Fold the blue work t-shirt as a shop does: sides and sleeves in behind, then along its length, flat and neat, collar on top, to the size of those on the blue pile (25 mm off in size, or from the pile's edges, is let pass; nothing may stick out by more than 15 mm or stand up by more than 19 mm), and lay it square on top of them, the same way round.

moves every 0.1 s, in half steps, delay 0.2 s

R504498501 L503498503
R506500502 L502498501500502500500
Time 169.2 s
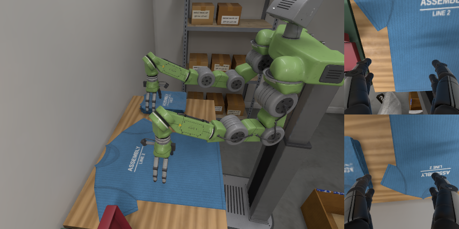C536 R472652489500600500480500402126t518426647i518574647m482574647r482426647e545615497 L490665386500600500520500598126t518574647i518426647m482426647r482574647e562628401

R510504500 L502498501500504500500t500499500i500501500m500501500r500499500
R513508500500498500500t500501500i500499500m500499500r500501500 L500500503500506500500
R515512497500496500500i500499500m500499500r500501500e510508498 L497502503500510500500
R521516496500496500500t500502501i500496501m500496501r500504501e515510497 L496502502499514502500t500497501i500504501m500504501r500496501
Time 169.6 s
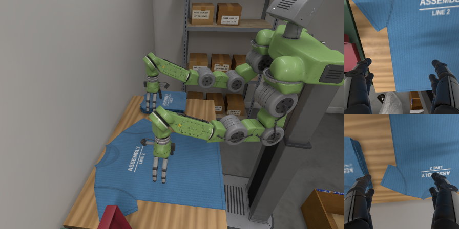C536 R473653489500600500480500402126t518426647i518574647m482574647r482426647e545615497 L490665386500600500522500597126t518573647i518427647m482427647r482573647e561628401

R525520495500494500500t500508502i500489503m500489503r500511503e520514498 L496502502499516502500t500493502i500510503m500510503r500490503
R528524494500494500500t500502501i500498501m500498501r500502501e524516499 L496506502500520500500t500498501i500503501m500503501r500497501
R532528492500494500500t500508502i500489503m500489503r500511503 L493504502500524500500t500493502i500511503m500511503r500489503
R538532492500492500500t500499498i500503498m500503498r500497498 L493506502500526500500t500501498i500498498m500498498r500502498
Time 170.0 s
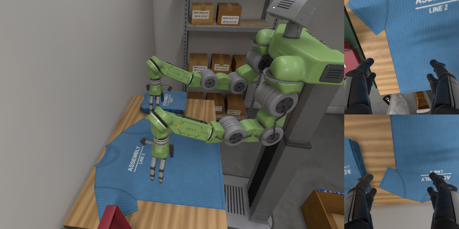C536 R477657488500600500484500401119t518432648i518567649m482567649r482433649e549618497 L488666386500600500533500594119t518568648i518433648m482433648r482567648e560629401

R542536490500490500500t500502500i500496501m500496501r500504501 L493508502500528500500t500496500i500506501m500506501r500494501
R546538488498490499500t500510502i500484502m500484502r500516502 L490508502500532503500t500489502i500517502m500517502r500483502
R550538486498490499500t500500499i500503498m500503498r500497498 L487508503500536503500t500500499i500498499m500498499r500502499
R553538486500490500500t500505500i500496500m500496500r500504500 L487508503500536500500t500495500i500506500m500506500r500494500
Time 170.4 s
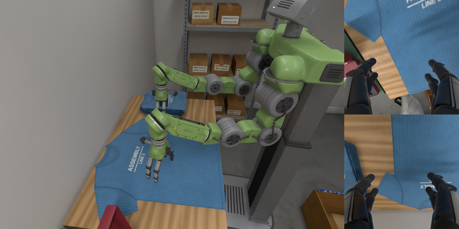C536 R485665486499600500490500400114t518434648i518564649m482564649r482436649e557625497 L486668386500600500552500585111t518565648i518438649m482438649r482562649e558631401

R553538486501490498500t500497497i500509496m500509496r500491496 L487508503500536500500t500504497i500491496m500491496r500509496
R553538486500488497500t500500498i500502497m500502497r500498497 L487510503499538502500t500498500i500498499m500498499r500502499
R554536485498488499500t500504500i500498500m500498500r500502500 L487510503499538502500t500488500i500513500m500513500r500487500
R557532484500490500500t500514501i500483502m500483502r500517502 L487510503500536500500t500498500i500497499m500497499r500503499
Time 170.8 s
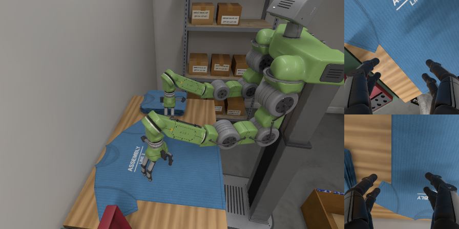C536 R496673482499600500498500400107t518438647i518561648m482561648r482439648e567634496 L483671386500600500574500567105t518562647i518441648m482441648r482559648e554634400

R557528484501490498500t500503500i500498500m500498500r500502500 L487510503502536501500t500495500i500503500m500503500r500497500
R555524486500488497500t500506500i500491500m500491500r500509500 L487508503500538503500t500504499i500495498m500495498r500505498
R557522484498488499500t500495499i500505498m500505498r500495498 L487508503499538502500t500503499i500496499m500496499r500504499
R557520484500490500500t500499500i500499499m500499499r500501499 L487510503500536500500t500501499i500500499m500500499r500500499
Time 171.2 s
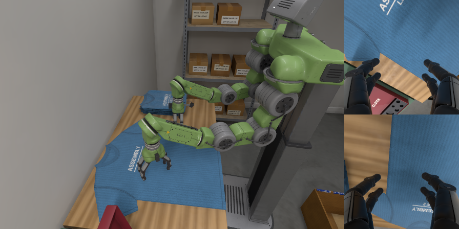C536 R508680478499600500507500400092t518445647i518554648m482554648r482446648e578642496 L479673387500600500590500543095t518555648i518444648m482444648r482556648e551636400

R558516483501490498500t500509500i500486499m500486499r500514499 L487510503500536500500t500493500i500507500m500507500r500493500
R559516484500490497500t500503500i500499500m500499500r500501500 L487510503499538502500t500496499i500501499m500501499r500499499
R559514484498488499500i500502499m500502499r500498499 L487510503500538503500t500499500i500501500m500501500r500499500
R559514484500488500500t500497499 L489510504502536501500t500493500i500511500m500511500r500489500
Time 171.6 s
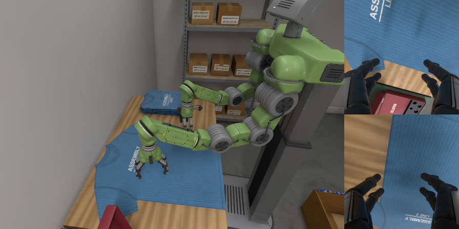C536 R520684475499600500515500401080t518450648i518546647m482546647r482454647e589646497 L476676387501600500599499516091t518553647i518446647m482446647r482554647e547639400

R562514484501490498500i500501499m500501499r500499499 L487508503500536500500t500501500i500503500m500503500r500498500
R564514482500490497500t500502500i500498500m500498500r500502500 L486508504499538502500t500498500i500503500m500503500r500497500
R562512481498490499500t500503500i500499500m500499500r500501500 L487510503499538502500t500498500i500506500m500506500r500494500
R562512484498490499500t500503500i500498500m500498500r500502500 L487510503499536502500t500489500i500518499m500518499r500482499
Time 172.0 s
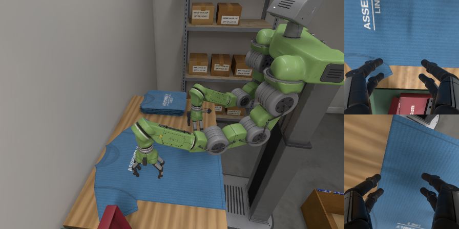C536 R534688471499600500523500403087t518448647i518551646m482551646r482449646e600650498 L472679387500600501599500487084t518551647i518451647m482451647r482550647e544641399

R564512482500490497500t500509500i500488500m500488500r500512500 L487508503500536500500t500498500i500501500m500501500r500498500
R565510481501490498500t500501500i500497500m500497500r500503500 L487508503500536500500t500498500i500503500m500503500r500497500
R566510482500490500500t500499500i500499500m500499500r500501500 L487510503499536502500t500504500i500496500m500496500r500504500
R566510482498490499500t500506499i500489499m500489499r500511499 L487510503500538503500t500498500
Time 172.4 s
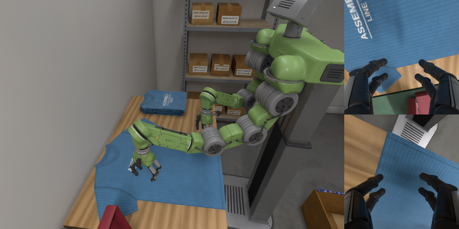C536 R547690466500600500531500405074t518455647i518544647m482544647r482456647e610652501 L469681387501600500591499459070t518545647i518459647m482459647r482541647e541643399

R566508482500490497500t500501500i500498500m500498500r500502500 L487508503502536501500t500500499i500500499m500500499r500500499
R564506482500490497500t500504500i500499500m500499500r500501500 L489508501500534500500t500495500i500501500m500501500r500499500
R558506483498490499500t500501500i500501500m500501500r500499500 L489508501499532502500t500494500i500511499m500511499r500489499
R554504485500492500500t500501500i500497500m500497500r500503500 L490506502499530502500t500497500i500502500m500502500r500498500
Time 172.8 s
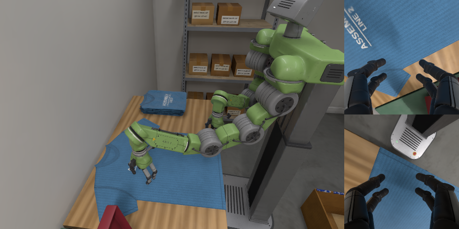C536 R562692462499600500538500408068t518456647i518540646m482540646r482460646e619654506 L466684388501600501576500435071t518545646i518458646m482458646r482542646e538644399

R550502486501492498500t500506500i500489499m500489499r500511499 L492506504499526502500t500495500i500507500m500507500r500493500
R544502490500494497500t500503500i500499500m500499500r500501500 L493504502502522501500t500498500i500497500m500497500r500503500
R539502490498496499500t500506499i500494499m500494499r500506499 L494504501500520500500i500498500m500498500r500502500
R533500491498496499500t500501500i500504501m500504501r500496501 L496504502499518502500
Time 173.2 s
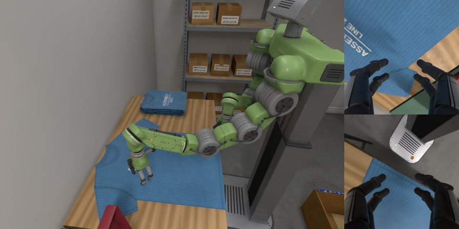C536 R573693459500600500544501410058t518460647i518535646m482535646r482465646e623655511 L463686388500600500560500420058t518539647i518464646m482464646r482536646e536645399

R528500492500496500500i500502500m500502500r500498500 L497502503499514502500i500499500m500499500r500501500
R522500495500496500500i500504501m500504501r500496501 L499500502500510500500
R518500497 L499500502500508500500
R511500499i500501500m500501500r500499500
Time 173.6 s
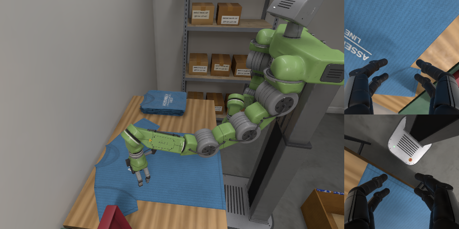C536 R579693457499600500547500412059t518462647i518537646m482537646r482463646e624656514 L462687388500600500550500413060t518539647i518462646m482462646r482538646e535645399

hold
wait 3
L503496503
R504498501e506468508 Le510472500
Le510470500
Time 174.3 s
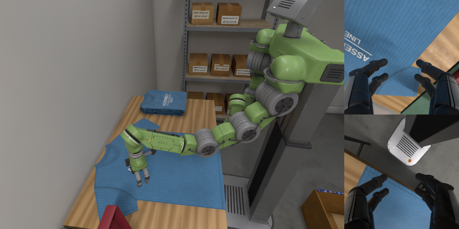C536 R581693456500600500547500412060t518462647i518538647m482538647r482462647e625656514 L461687388500600500548500412060t518539647i518462646m482462646r482538646e535645399

L504496501
hold
hold
R502500501 B501501496
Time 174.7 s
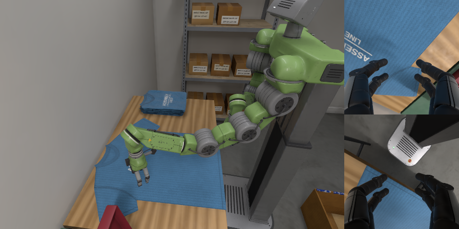C536 R581693456500600500547500412060t518462647i518538647m482538647r482462647e625652516 L461687388500600500548500412060t518539647i518462646m482462646r482538646e535645399

B503505487
B505510474
B507514462
B510518451
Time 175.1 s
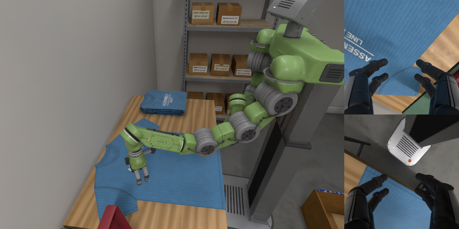C536 R581693457500600500546500411060t518462647i518538647m482538647r482462647e626652515 L460686390500600500546500411060t518539647i518462646m482462646r482538646e533645400

B513521441
B514524433
B515525429
B516526426
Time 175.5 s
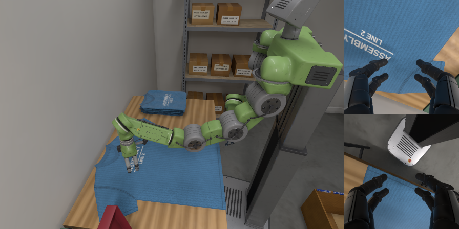C536 R576693457500600500532500405060t518462647i518538647m482538647r482462647e629652508 L447687409500600500533500406060t518539647i518462646m482462646r482538646e521645408

B516526426
B516526428
B515524432
B513522439
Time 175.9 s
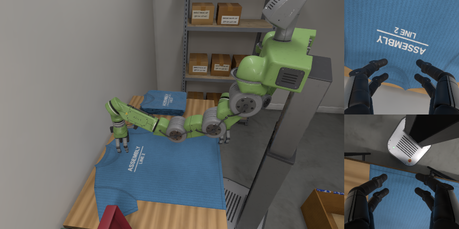C536 R568693459500600500510500401060t518462647i518538647m482538647r482462647e632652497 L432687441500600500511500401060t518539647i518462646m482462646r482538646e504645424

L504498501 B511519448
B509515458
B506510470
B503506483
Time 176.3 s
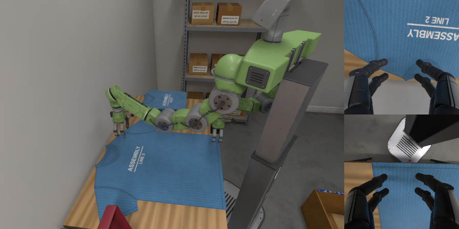C536 R562693462500600500491500400060t518462647i518538647m482538647r482462647e632652488 L424687470501600500492500400060t518539647i518462646m482462646r482538646e492645440

hold
hold
hold
hold
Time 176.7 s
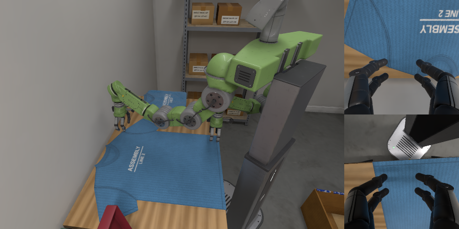C536 R560693463500600500485500401060t518462647i518538647m482538647r482462647e632652485 L424687480500600500486500401061t518539647i518462646m482462646r482538646e490645445

hold
R503504497 L496506499
R505510494t500501500i500499500m500499500r500501500 L490514497i500501500m500501500r500499500
R508518491500498500500 L482526493t500496500i500506500m500506500r500494500
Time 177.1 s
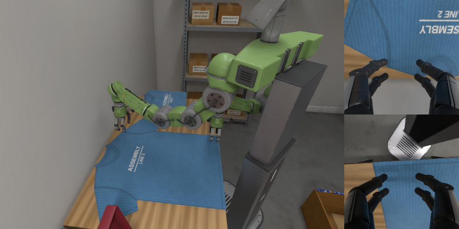C536 R561693463500600500485500401060t518462647i518538647m482538647r482462647e631652485 L424687480500600500486500401061t518539647i518462646m482462646r482538646e490645445

R510526488 L476536491t500498500i500502500m500502500r500498500
R510530488t500504499i500494499m500494499r500506499 L474542491502498501500t500495499i500507499m500507499r500493499
R510532488500498500500t500502500i500498500m500498500r500502500 L474546491t500499500i500499500m500499500r500501500
R508532491t500504499i500494499m500494499r500506499 L479544494500498503500
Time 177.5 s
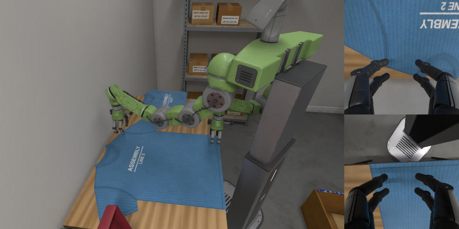C536 R562697461500600500486500401059t518463647i518537647m482537647r482463647e632655485 L420693479501600500486500401055t518536647i518465646m482465646r482535646e487644445

R508530494500498500500t500499500i500501500m500501500r500499500 L488540496
R505524497499498502500 L497532497
R504520498t500498501i500503501m500503501r500497501 L501526498
R503516500 L503520500
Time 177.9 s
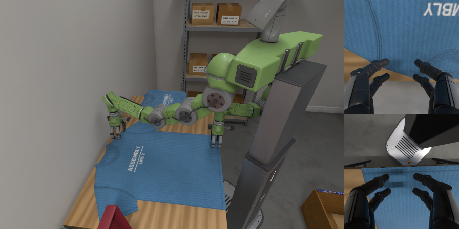C536 R563704459500600501488501401051t518466646i518533646m482533646r482467646e633659486 L415703477501600500488500401054t518535647i518465646m482465646r482535646e484643444

R503512500 L503514500
R502508501 L503508500
R502504501 L503506500
R503502500
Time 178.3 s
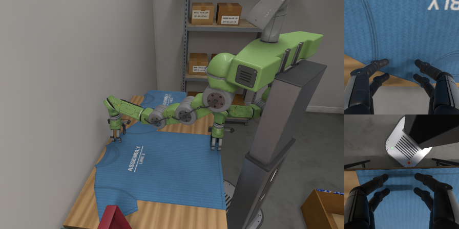C536 R563708459500600500488500401056t518464647i518536647m482536647r482464647e634660487 L415708477500600500488500401055t518535647i518464646m482464646r482536646e484644444

hold
hold
hold
R503502500 L503500500
R503504500
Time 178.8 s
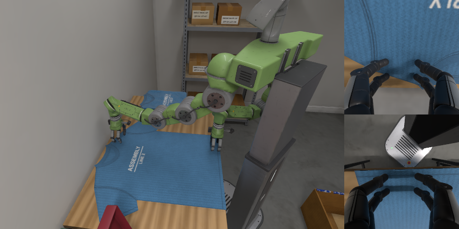C536 R563709459500600500488500401056t518464647i518536647m482536647r482464647e634661487 L415709477500600500488500401055t518535647i518464646m482464646r482536646e485644444

L501500498
R503502500 L501500498
L503502500
R501502498
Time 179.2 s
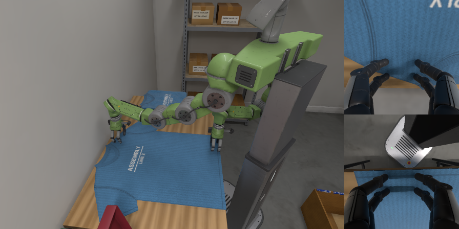C536 R563710459500600500488500401056t518464647i518536647m482536647r482464647e634661487 L414710477500600500488500401055t518535647i518464646m482464646r482536646e484644444

R500502500
R502502501 L503500500
hold
R503500500
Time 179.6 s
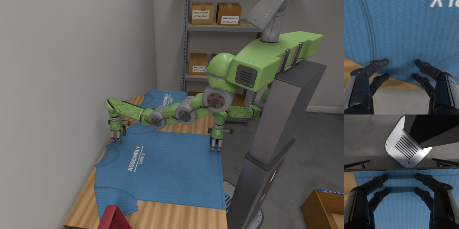C536 R563710459500600500488500401056t518464647i518536647m482536647r482464647e634661487 L414710477500600500488500401055t518535647i518464646m482464646r482536646e484644444

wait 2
R503502500
L503500500
R503502500 L503502500
hold
R503504500 L503502500
hold
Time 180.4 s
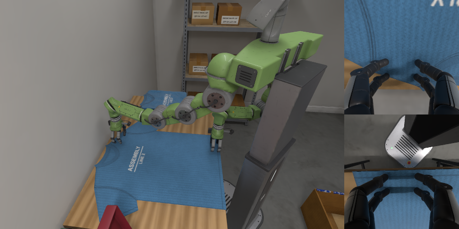C536 R563711459500600500488500401056t518464647i518536647m482536647r482464647e634661487 L415711477500600500488500401055t518535647i518464646m482464646r482536646e484644444

Lt500501500
Li500500501r500499501
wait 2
Ri500499499m500499499r500501499
Li500499500
R503504500 Lr500499500
hold
R503504500t500501499
Ri500500501m500500501r500501501
hold
Rr500501501
hold
Rt500503500i500494499m500494499r500506499 Lt500496500i500505500m500505500r500494499
Rt500513498i500480496m500480496r500520496 Lt500487497i500519496m500519496r500480495
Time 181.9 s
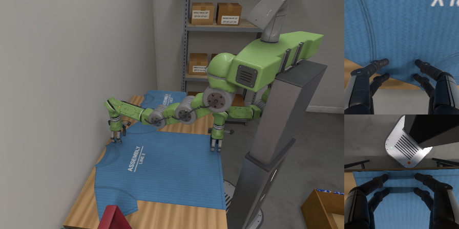C536 R563711459499600500488500401055t518465646i518536647m482536647r482464647e634661487 L414711477500600500488500401055t518536647i518465647m482464646r482536647e484644444

Rt500522495i500468490m500468490r500532490 Lt500478494i500532490m500531491r500468490
Rt500520495i500472491m500472491r500528491 Lt500480495i500529491m500527492r500473492
Rt500511498i500487497m500487497r500513497 L501500498t500490498i500512497m500512497r500489498
R503502500t500503501i500500503m500500503r500501503 Lt500498502i500499503m500500503r500500503
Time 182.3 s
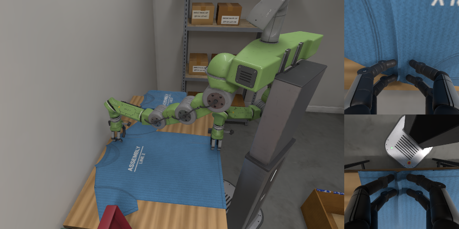C536 R563711459500600500488500401014t518482643i518512641m482512641r482488641e634662487 L415711477500600500488500401015t518518642i518488641m482487641r482512640e484644444

Rt500499503i500505505m500502504r500498504 L504500498t500501503i500495505m500497504r500503504
R503502500t500498503i500505504m500503503r500497503 Lt500502502i500495504m500496503r500504503
R503504500i500504503m500503502r500497502 L503502500t500501502i500496503m500497502r500503503
Ri500504502m500503502r500497502 L503504500t500502502i500497502m500497502r500503502
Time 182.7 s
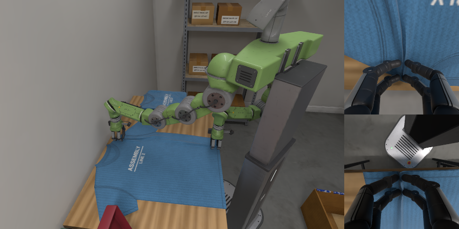C536 R563711459500600500488500401005t518488643i518508642m482509643r482490643e634662487 L415711477500600500488500401006t518513644i518491643m482490643r482510643e484644444

Rt500498502m500503502r500497502 L503504500500498500500i500496502m500497502r500503502
Rt500497502i500504502m500503502r500497502 L503506500
R503504500t500496502i500505502m500504502r500496502 Lt500503501i500496501m500497501r500503501
Rt500492502i500509502m500509502r500491502 Lt500507502i500492502m500492502r500508502
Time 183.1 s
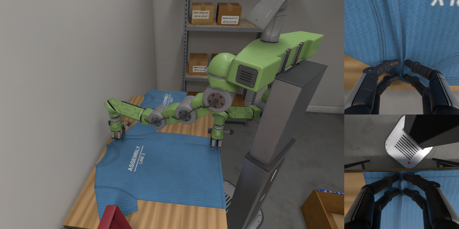C536 R563711459500600500488500401008t518487645i518511644m482511645r482489645e634662487 L414711477500600500488500401009t518514645i518488645m482487645r482512645e484643444

Rt500487502i500514502m500514502r500486502 Lt500512502i500486502m500487502r500514502
Rt500486502i500515502m500515502r500485502 L504504498t500513502i500486502m500487502r500515502
R502506501t500487501i500514501m500514501r500486501 Lt500512501i500487501m500488500r500514501
Rt500489501i500512501m500512501r500487501 Lt500510501i500489501m500491500r500511501
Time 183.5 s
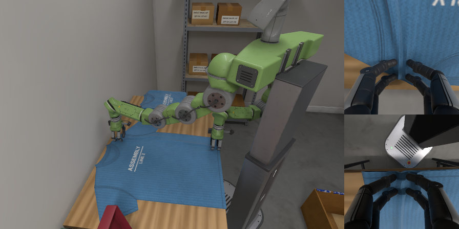C536 R563711459500600500488500401022t518481646i518519645m482518646r482482646e634662487 L414711477500600500488500401023t518520646i518481646m482480646r482519646e484643445

Rt500491501i500510501m500511501r500489501 Li500491501m500492500r500509501
Rt500493501i500508501m500509501r500490501 Lt500506501i500492501r500508501
Rt500501500i500497500m500497500r500503500 Lt500501500i500499500m500500501r500501500
R504506501t500512497i500481495m500480495r500519495 L503504497t500490498i500514497m500516497r500485497
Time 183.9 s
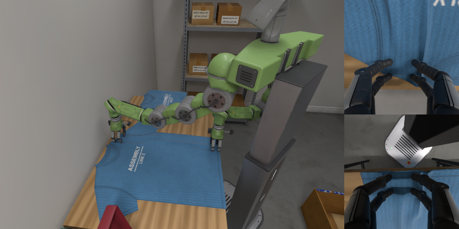C536 R563711459499600500488500401040t518472646i518528646m482528646r482472646e634662487 L414711477500600500488500401040t518529646i518472646m482470646r482528646e484644445

Rt500522493i500469488m500467488r500532488 Lt500480494i500528490m500530490r500472490
R503504500t500524491i500468486m500467485r500533485 Lt500474490i500535484m500537483r500464484
Rt500516494i500480492m500479491r500521491 Lt500480492i500526488m500526488r500474488
R501500498t500507499i500493499m500489497r500512497 L503498500t500492499i500509499m500512497r500488497
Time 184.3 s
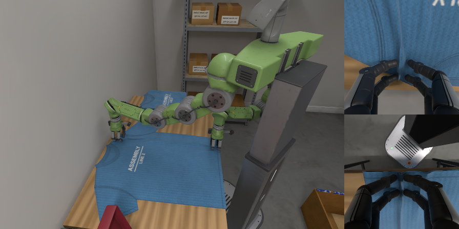C536 R563712459500600500488500401002t518488641i518506639m482508640r482491640e634662487 L414711477500600500488500401007t518514642i518491640m482490641r482509640e484644444

R503504500t500503501i500498502m500495500r500506500 L503500500t500497500i500502502m500505500r500495500
R503506500t500501501i500501502m500497500r500503500 L503502500t500498501i500499503m500503501r500498501
R503508500t500499502i500503503m500499501r500501501 Lt500500501i500498503m500500501r500500501
Rt500498502i500504503m500501502r500500502 Lt500501502i500496503m500498502r500502502
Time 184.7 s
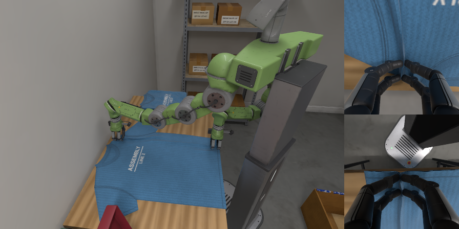C536 R563712459500600500488500401001t518489643i518506641m482508643r482491643e634662487 L415712477500600500488500401000t518511643i518495641m482491642r482507642e484644444

R503508500i500505503m500502502r500498502 L503506500i500496503m500497502r500502502
R503506500t500497502 Lt500502502i500496502r500503502
Ri500504502m500503501r500497501 Li500496502m500497502r500503502
R502506501t500495502i500507502m500506502r500494502 Lt500505502i500493502m500495501r500506502
Rt500492502i500510502m500510502r500491502 L503506500t500508502i500490502m500492501r500510502
Rt500491502i500510502m500510502r500490502 Lt500509502i500490502m500492501r500510502
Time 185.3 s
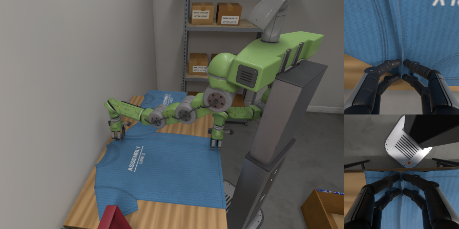C536 R563711459500600500488500401005t518488644i518509644m482509644r482490644e634662487 L414711477500600500488500401004t518511645i518491644m482489645r482509644e484643445

R503506500t500491502i500510502m500510502r500490502 L503506497t500509502i500490502m500493502r500510502
R504504501t500492502i500509502m500509502r500491502 Lt500508502i500491502m500495502r500509502
Rt500493503i500508502m500508502r500492502 Li500492502m500496501r500508502
R502506501i500507502m500507502r500493502 L505506497t500506502i500493502m500496501
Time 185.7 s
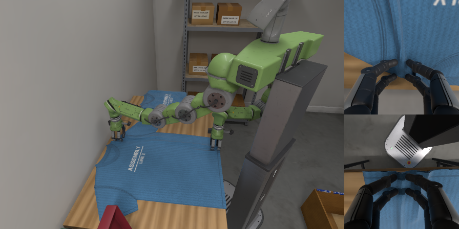C536 R563711459500600500488500401018t518483645i518516645m482516645r482484645e634662487 L414711478500600500488500401018t519517646i518483645m482481646r482517646e484643445

Rt500498501i500502501m500502501r500498501 Lt500498500i500503500m500504499r500497500
Rt500509497i500486496m500486496r500514496 L504506498t500488496i500516494m500518493r500484494
R502506501t500518492i500473488m500472488r500527488 Lt500480492i500528488m500529487r500472488
Rt500523489i500467482m500466482r500533482 Lt500481491i500527487m500526487r500473487
